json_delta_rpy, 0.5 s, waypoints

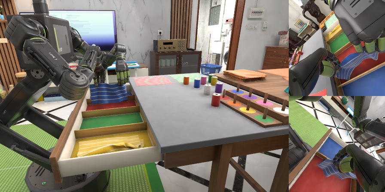R 242 27 781, 0 0 -100, -16 99 0, 0, tips 15 43 123, 21 56 125, 4 54 124, -13 50 122, -28 53 109. L 383 50 781, 0 0 -100, -15 99 0, 0, tips 15 -43 122, 21 -57 125, 4 -58 125, -12 -54 121, -28 -56 109. Base. Camera 495 -945 1041, 3 94 -33, 100 -4 -2

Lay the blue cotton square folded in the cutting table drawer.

{"right": {"position": {"x": -20.6, "y": 130.4, "z": -106.3}, "rotation": {"roll": 0.1, "pitch": -0.1, "yaw": 0.0}, "thumb": {"thumb_x": 1.1, "thumb_y": 7.8, "thumb_z": -2.9}, "index": {"index_x": -0.6, "index_y": -6.4, "index_z": -2.2}, "middle": {"middle_x": 0.1, "middle_y": -1.5, "middle_z": -0.7}, "ring": {"ring_x": 0.0, "ring_y": -0.1, "ring_z": 0.0}, "little": {"little_x": 0.1, "little_y": 0.0, "little_z": 0.0}}, "left": {"position": {"x": -22.2, "y": 127.0, "z": -106.9}, "rotation": {"roll": 0.0, "pitch": 0.5, "yaw": -0.2}, "thumb": {"thumb_x": 0.9, "thumb_y": -6.9, "thumb_z": -2.7}, "index": {"index_x": -0.5, "index_y": 5.1, "index_z": -1.8}, "middle": {"middle_x": 0.5, "middle_y": 2.6, "middle_z": -1.2}, "ring": {"ring_x": 0.0, "ring_y": -0.8, "ring_z": 0.0}, "little": {"little_x": 0.0, "little_y": 0.1, "little_z": 0.0}}, "base": {"forward": 0.1, "left": -0.2, "turn_left": 0.0}}
